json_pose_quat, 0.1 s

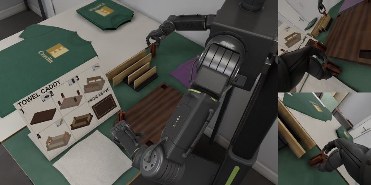R 532 -400 85, -1 0 -100, 100 -7 -1, 42, tips 13 14 104, 19 68 105, 6 69 105, -9 34 55, -18 33 50. L 370 233 84, 0 0 -100, -59 81 0, 41, tips 13 -14 104, 20 -67 105, 6 -68 105, -9 -34 55, -18 -33 50. Base. Camera 7 800 1106, 31 -60 -74, -89 -46 0
{"right": {"position": [0.532, -0.400, 0.085], "rotation": [0.003, -0.731, -0.683, 0.001], "gripper": 0.042, "thumb": [0.013, 0.014, 0.104], "index": [0.019, 0.068, 0.105], "middle": [0.006, 0.069, 0.105], "ring": [-0.009, 0.034, 0.055], "little": [-0.018, 0.033, 0.050]}, "left": {"position": [0.370, 0.233, 0.084], "rotation": [0.001, -0.311, 0.950, -0.001], "gripper": 0.041, "thumb": [0.013, -0.014, 0.104], "index": [0.020, -0.067, 0.105], "middle": [0.006, -0.068, 0.105], "ring": [-0.009, -0.034, 0.055], "little": [-0.018, -0.033, 0.050]}, "base": [0.000, 0.000, 0.000]}

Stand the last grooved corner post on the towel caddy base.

{"right": {"position": [0.532, -0.400, 0.071], "rotation": [0.002, -0.731, -0.682, 0.002], "gripper": 0.039, "index": [0.020, 0.066, 0.105], "middle": [0.006, 0.066, 0.105], "ring": [-0.008, 0.034, 0.055]}, "left": {"position": [0.370, 0.233, 0.069], "rotation": [0.002, -0.311, 0.950, -0.001], "gripper": 0.037, "thumb": [0.013, -0.015, 0.104], "index": [0.020, -0.065, 0.105], "middle": [0.006, -0.066, 0.105], "little": [-0.017, -0.033, 0.049]}}
